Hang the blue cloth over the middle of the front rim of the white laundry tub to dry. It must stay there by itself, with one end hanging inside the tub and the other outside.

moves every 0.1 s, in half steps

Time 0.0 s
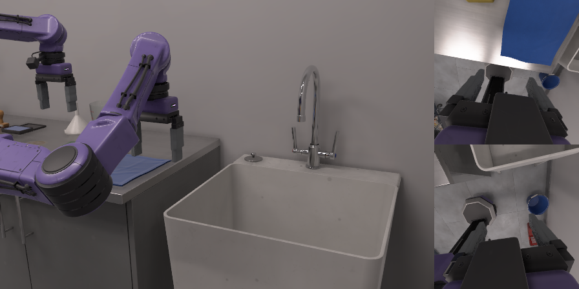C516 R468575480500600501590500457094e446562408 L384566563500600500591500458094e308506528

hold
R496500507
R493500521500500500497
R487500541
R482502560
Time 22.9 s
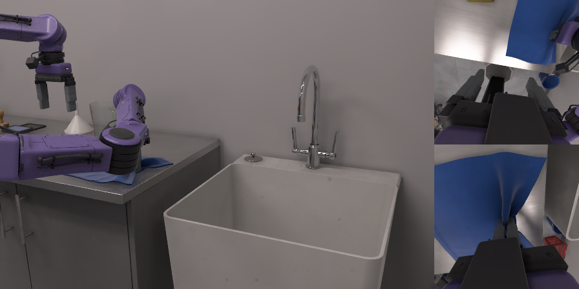C516 R436614571500600501590501457009e445575488 L384566563500600500591500458094e309506528

hold
hold
hold
hold
hold
R500510500
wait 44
R500502500
R500490500
R500474500
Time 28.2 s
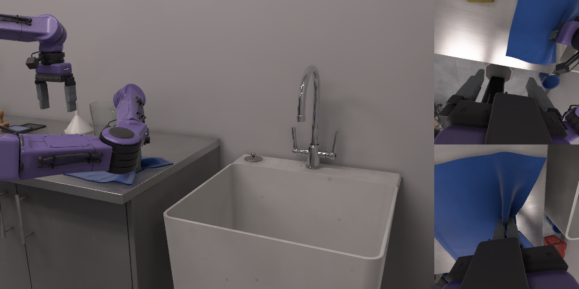C516 R436614571500600500590500457009e445574488 L384566563500600500591500458094e309506528

R497454500
R497436500500498500500
R497424497
R498420499500496500500
R498418499500496500500
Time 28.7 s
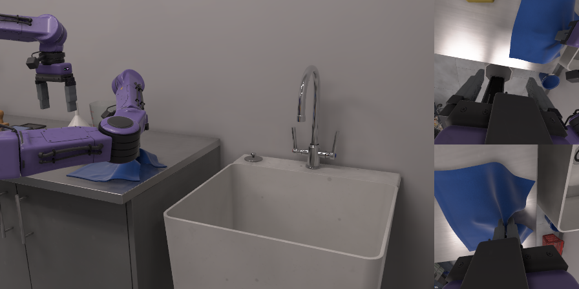C516 R436602571500600500591500458009e445567489 L384566563500600500591500458094e309506528

R498418499500494500500
R500414497500492500500
R502412494500492500500
R503410490500490500500
R506412487500488500500
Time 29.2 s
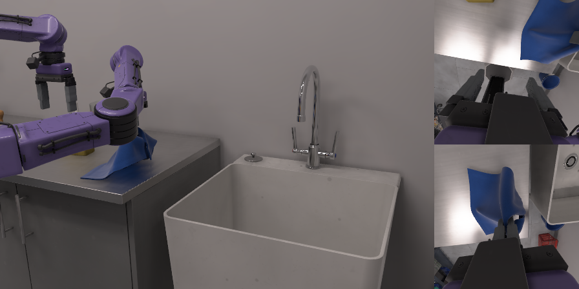C516 R436584570500600500593500462009e444557490 L384566563500600500591500458094e309506528

R507414482500486500500
R509420479500486500500
R512426479500484500500
R517436473500482500500
R524442468500480500500
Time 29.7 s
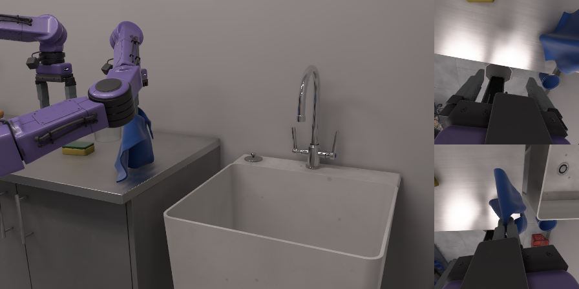C516 R438568567500600501596500472009e443546488 L384566563500600500591500458094e309506528

R533448457500476500500
R541454451498472499500
R542462446498470499500
R543470448500472500500
R537478455500478500500
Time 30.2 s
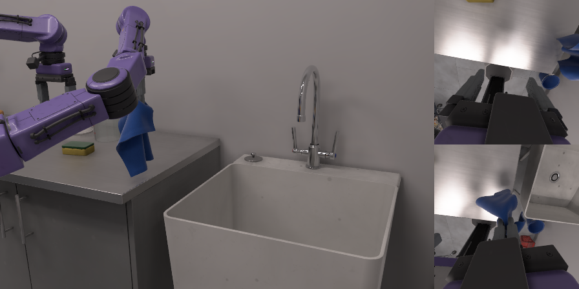C516 R445560558500600500599500489009e446540479 L384566563500600500591500458094e309506528

R528484466499484502500
R517490480
R508496491498494499500
hold
hold
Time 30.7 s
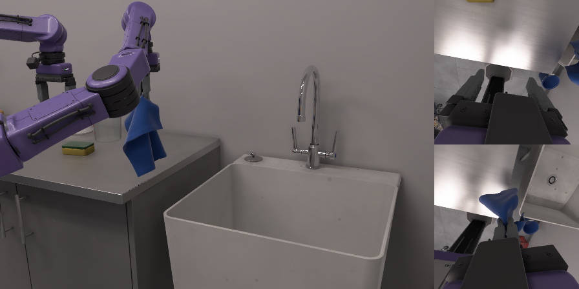C516 R449557553500600500600500499008e447538475 L384566563500600500591500458094e309506528

R498500499500500500500
hold
hold
R500500500
hold
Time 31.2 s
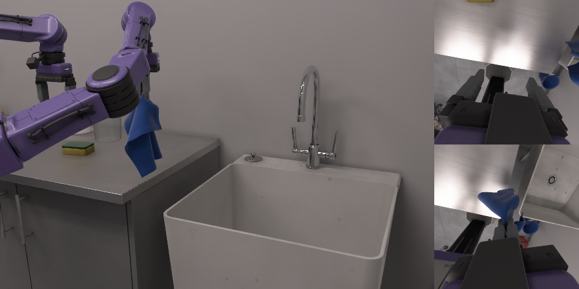C516 R449558553500600500600500499008e447538475 L384566563500600500591500458094e309506528

hold
hold
hold
hold
hold
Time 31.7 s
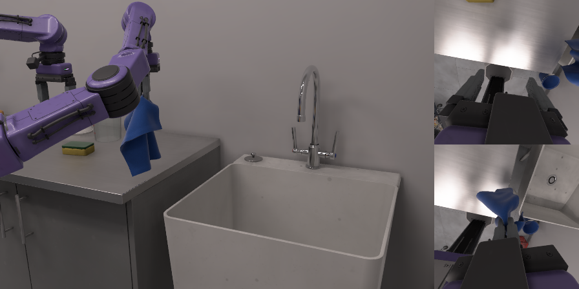C516 R449558553500600500600500499008e447538475 L384566563500600500591500458094e309506528

hold
hold
hold
hold
hold
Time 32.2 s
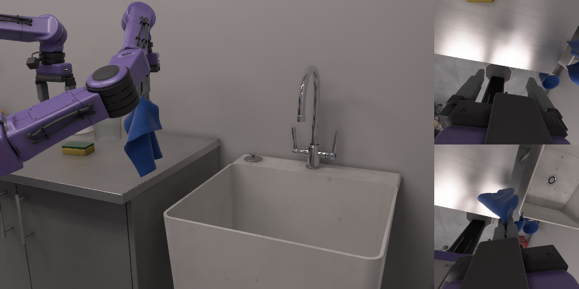C516 R449558553500600500600500499008e447538475 L384566563500600500591500458094e309506528

hold
hold
hold
hold
hold
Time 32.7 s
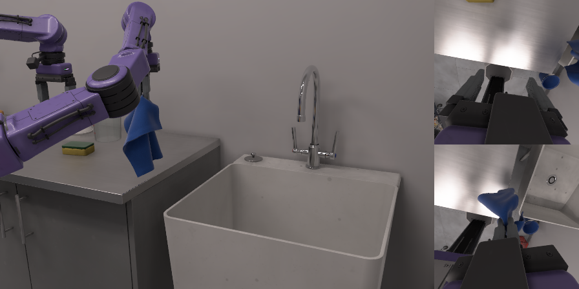C516 R449558553500600500600500499008e447538475 L384566563500600500591500458094e309506528

hold
hold
hold
hold
hold
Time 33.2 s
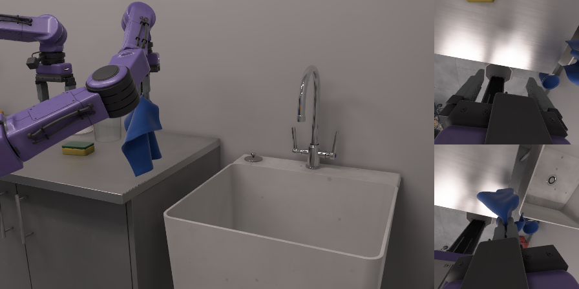C516 R449558553500600500600500499008e447538475 L384566563500600500591500458094e309506528

hold
hold
hold
hold
hold
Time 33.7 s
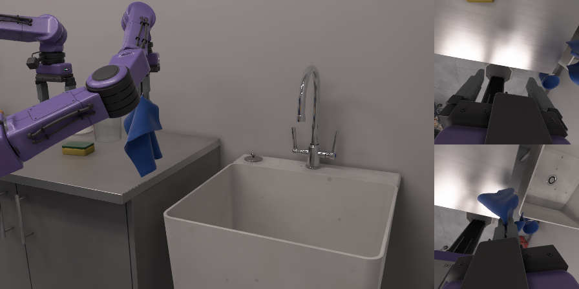C516 R449558553500600500600500499008e447538475 L384566563500600500591500458094e309506528

hold
hold
hold
hold
hold
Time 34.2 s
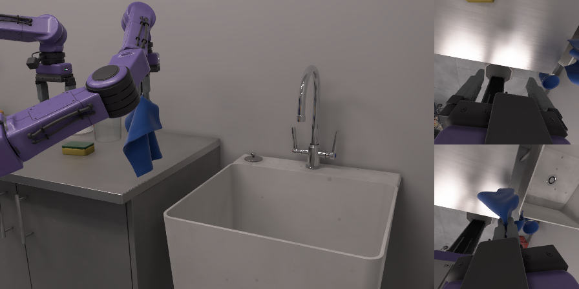C516 R449558553500600500600500499008e447538475 L384566563500600500591500458094e309506528

hold
hold
hold
hold
hold
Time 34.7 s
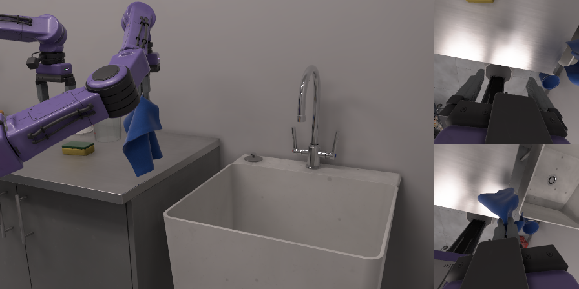C516 R449558553500600500600500499008e447538475 L384566563500600500591500458094e309506528

hold
hold
hold
hold
hold
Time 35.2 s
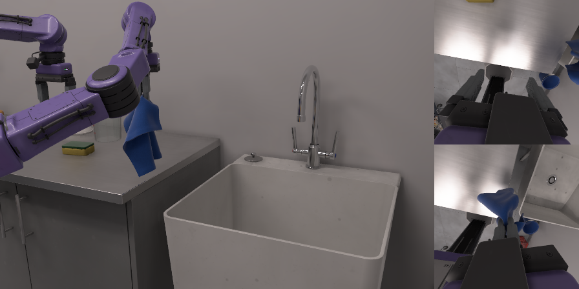C516 R449558553500600500600500499008e447538475 L384566563500600500591500458094e309506528

hold
hold
hold
hold
hold
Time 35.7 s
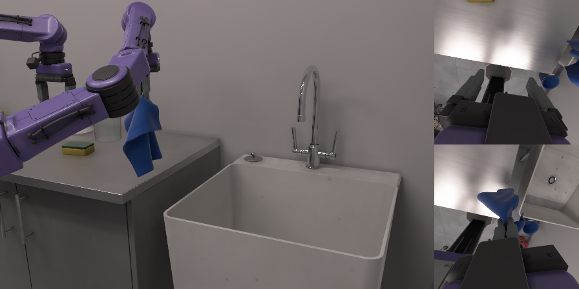C516 R449558553500600500600500499008e447538475 L384566563500600500591500458094e309506528

hold
hold
hold
hold
hold
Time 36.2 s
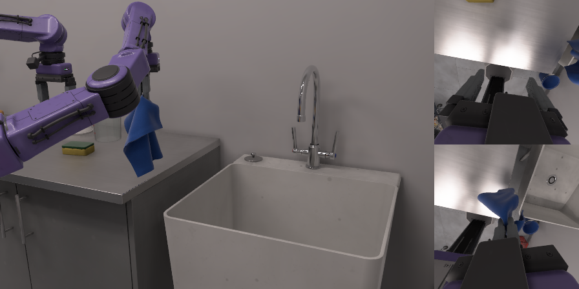C516 R449558553500600500600500499008e447538475 L384566563500600500591500458094e309506528

R505500491500496500500
R511500478500492500500
R520500460500486500500
R529500443500482500500
R537500430500476500500
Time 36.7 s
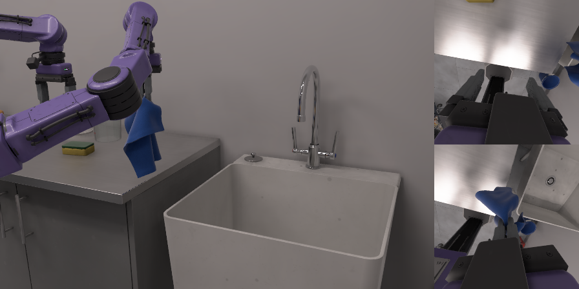C516 R452558548500600500600500505008e450539470 L384566563500600500591500458094e309506528

R544502422500472500500
R547504417499470502500
R549504416499470502500
R549506416499470502500
R550506417500470500500
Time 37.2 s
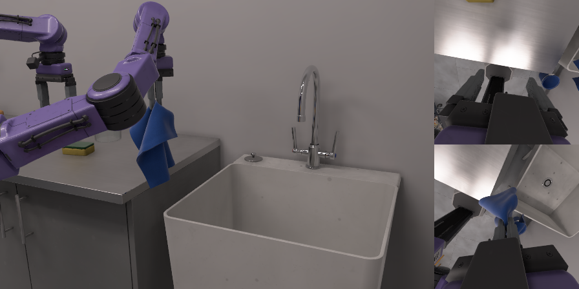C516 R461558531499600501597500525008e454540455 L384566563500600500591500458094e309506528

R552508418498470499500
R555510421498470499500
R556510422498470499500
R558512423499470502500
R559510425499470502500
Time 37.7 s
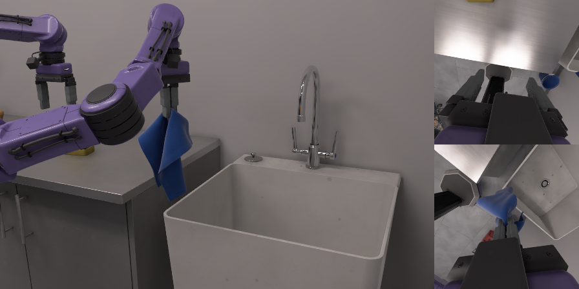C516 R471560517500600501590500543008e455544441 L384566563500600500591500458094e309506528

R561512426500470500500e496508448
R563512427498468499500
R564514426498468499500
R566518423498466499500
R568522421500466500500
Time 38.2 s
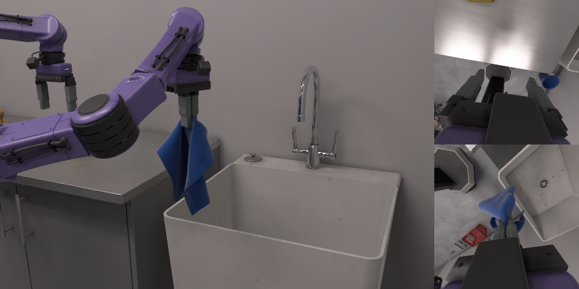C516 R485563500499600500577500563007e454547431 L384566563500600500591500458094e309506528

R571526424500466500500
R571530426498466499500
R570532431498468499500
R569534435498470499500
R564538444498474499500e502532491
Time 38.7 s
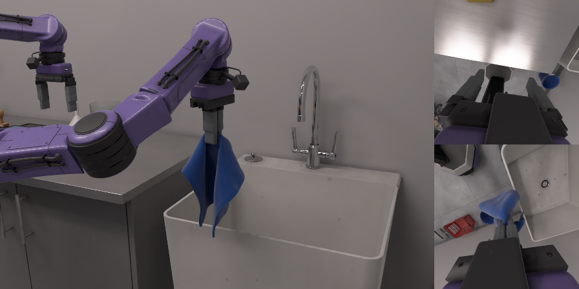C516 R499569485499600500560500580007e453553425 L384566563500600500591500458094e309506528

R561542451498478499500
R553548464498480499500
R550556474498484499500
R545566483500486500500
R542578490500488500500
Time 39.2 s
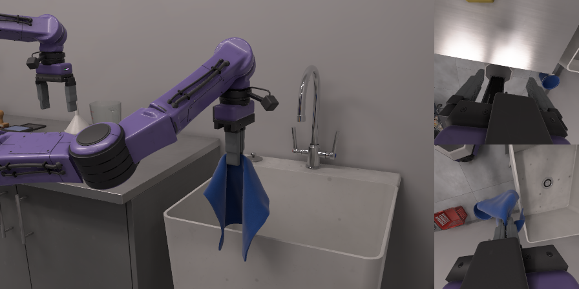C516 R509578478499600500549501587007e454557424 L384566563500600500591500458094e309506528

R537582496501490498500
R532580503501492498500
R525566505
R518550507
R509528505
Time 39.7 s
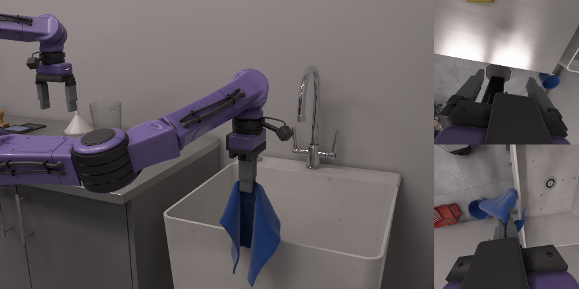C516 R516594477499600500544501590007e454559425 L384566563500600500591500458094e309506528

hold
hold
hold
hold
R499500502
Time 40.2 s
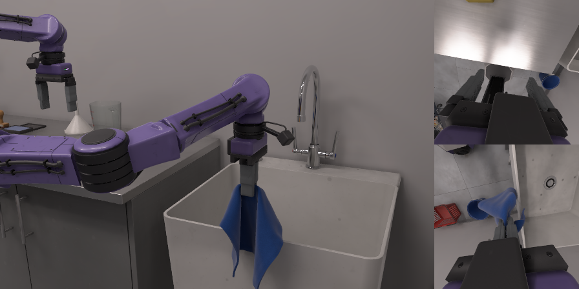C516 R517596478499600500544500590007e454559425 L384566563500600500591500458094e309506528

hold
hold
hold
hold
hold
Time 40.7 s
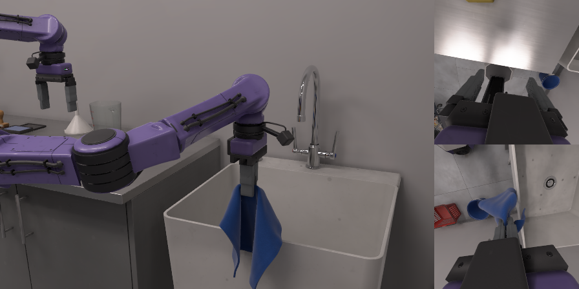C516 R517596478499600500544500590007e454559425 L384566563500600500591500458094e309506528

hold
hold
R503500505
R507500511
R510502519
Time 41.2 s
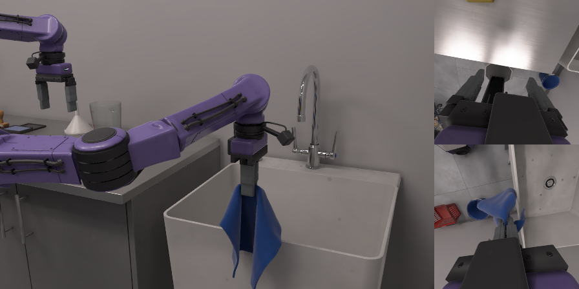C516 R517596478499600500544500590007e454559426 L384566563500600500591500458094e309506528

R512504526
R513508534501498498500
R518510538503498497500
R518514541505500497500
R520516542505500497500
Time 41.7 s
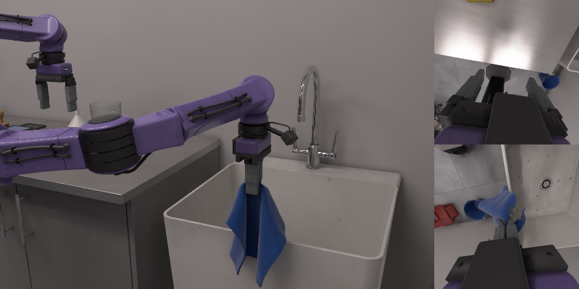C516 R520598484500600500543500590007e455554432 L384566563500600500591500458094e309506528

R520520542507500498500
R520522542508500496500
R519524539509500495500
R518526538511500493500
R518530535511500493500
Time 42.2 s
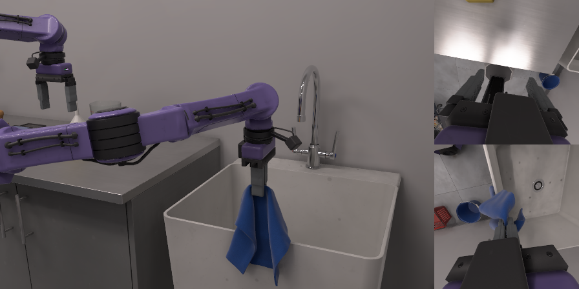C516 R524603493502600506543494590007e456552439 L384566563500600500591500458094e309506528

R516532534512500495500
R515534533509500495500
R513534531509500495500
R513532529509500495500
R512530523508500496500
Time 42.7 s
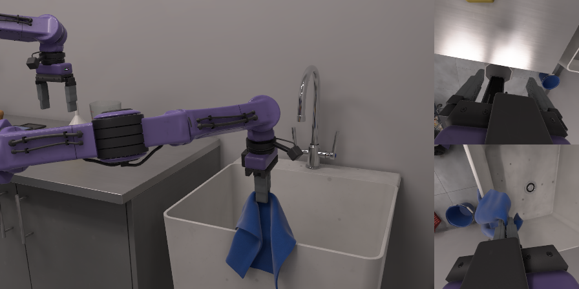C516 R527610500506599512543486589007e457554442 L384566563500600500591500458094e309506528

R509526518
R505518512504500498500
R504510508
hold
R500502500501500498500
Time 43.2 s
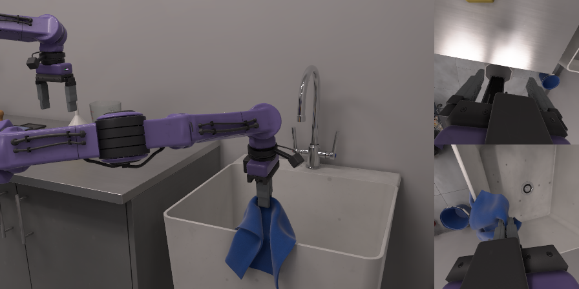C516 R528613502507599515543484589007e457555445 L384566563500600500591500458094e309506528

hold
hold
hold
hold
R500504503
R502510507
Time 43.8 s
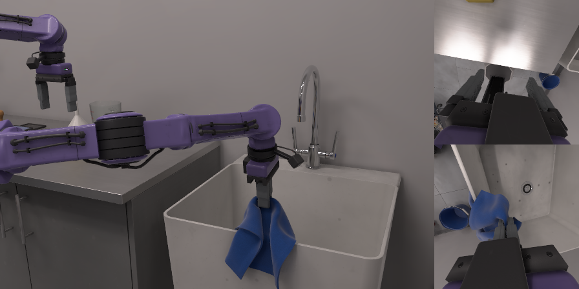C516 R528614502507599515543483589007e457555444 L384566563500600500591500458094e309506528

R504518511
R507526514
R507534514
R507542514
R504544508
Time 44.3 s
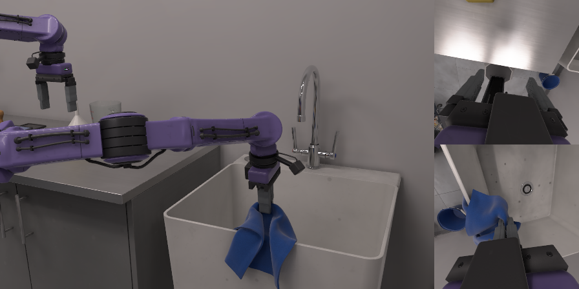C516 R530619504507599515543483589007e458557449 L384566563500600500591500458094e309506528

R501546506
R500546500
R500548497
R498544496
R497540495
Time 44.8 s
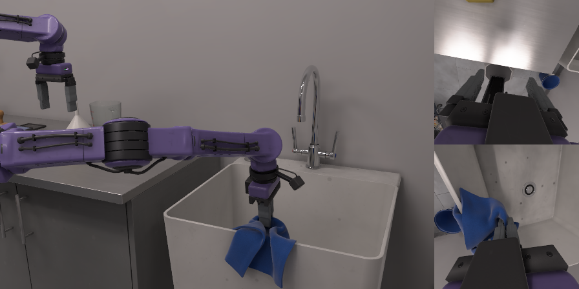C516 R530629505507599515543483589007e458560451 L384566563500600500591500458094e309506528

R497532495
R497524495
R498514496
hold
hold
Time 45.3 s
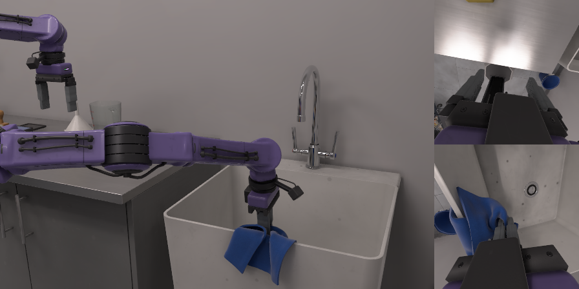C516 R529634504507599515543483589007e458562450 L384566563500600500591500458094e309506528

hold
hold
R499500502500500500507
R500500503500500500521
R502498504
R502496504500500500515
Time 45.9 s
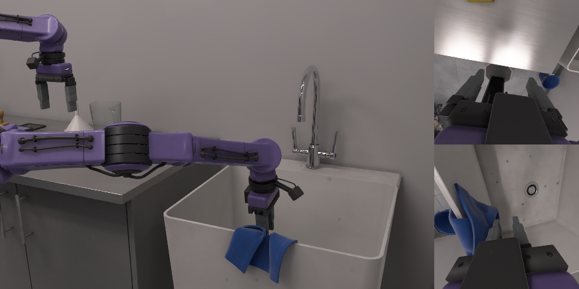C516 R529634504507599515543483589028e458562450 L384566563500600500591500458094e309506528

R502496504
R502496504500500500509
R502496504
R502496504
R500496503
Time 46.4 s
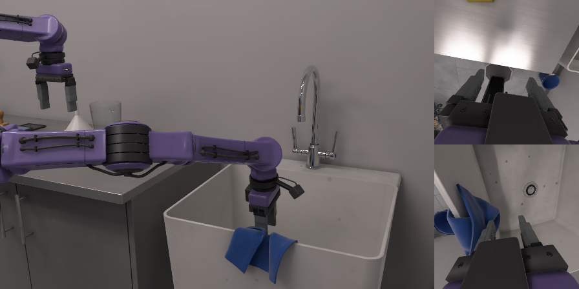C516 R530633505507599515543483589052e458562452 L384566563500600500591500458094e309506528

hold
hold
hold
hold
hold
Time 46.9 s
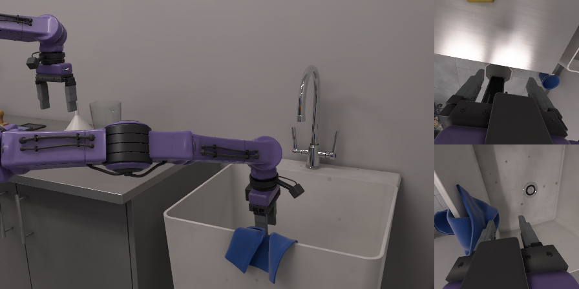C516 R530633505507599515543483589052e458562452 L384566563500600500591500458094e309506528

hold
hold
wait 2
R500492503
R502482504
R504466508
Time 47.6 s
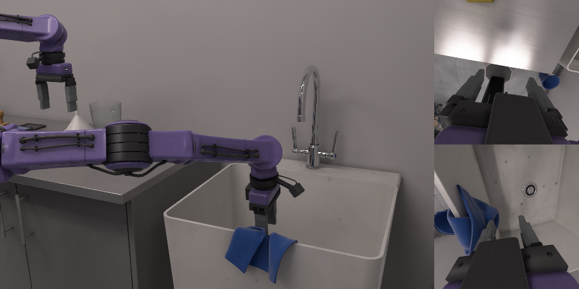C516 R530632505507599515543483589052e458561452 L384566563500600500591500458094e309506528

R504452511501500498500
R505440512
R507430514503500500505
R507426511503500500500
R505424509504500498511
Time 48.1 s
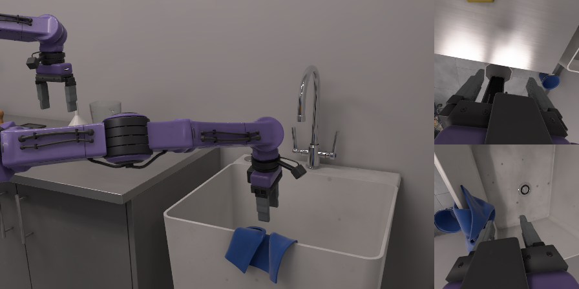C516 R531622507508598516543482589057e457558453 L384566563500600500591500458094e309506528

R504422508
R502422507505500497512
R501420508505500497500
R499420507508500496510
R501420506508500496500
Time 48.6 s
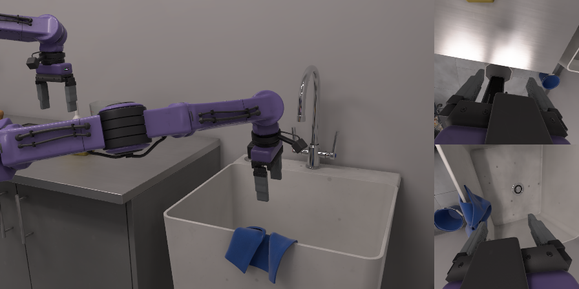C516 R532604509510597520542478588090e457552452 L384566563500600500591500458094e309506528

R499422504508500496504
R500426503509500495500
R500434503508500496500
R502446501508500496500
R502460501
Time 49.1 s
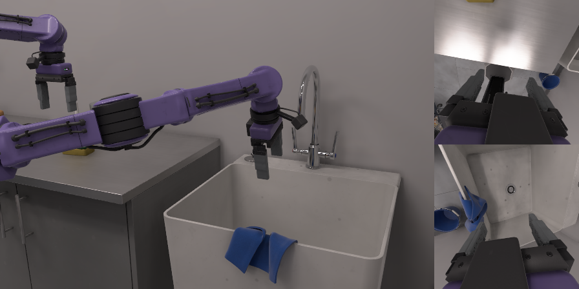C516 R532591510512596526542472586094e456548449 L384566563500600500591500458094e309506528

R502476501504500498500
hold
hold
hold
hold
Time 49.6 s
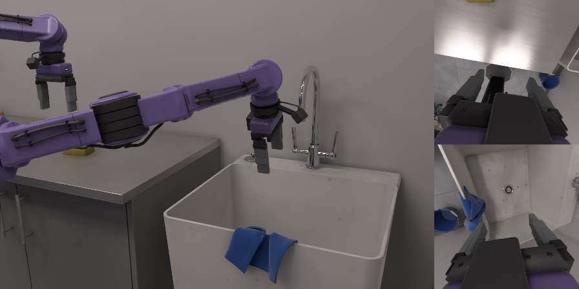C516 R532587510513595528542469586094e456547449 L384566563500600500591500458094e309506528

hold
hold
hold
hold
hold
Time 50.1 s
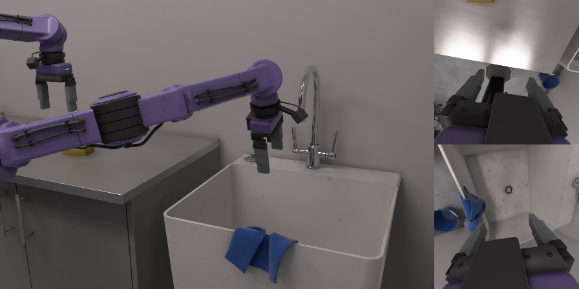C516 R532587510513595528542469586094e456547449 L384566563500600500591500458094e309506528

hold
hold
hold
hold
hold
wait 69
done
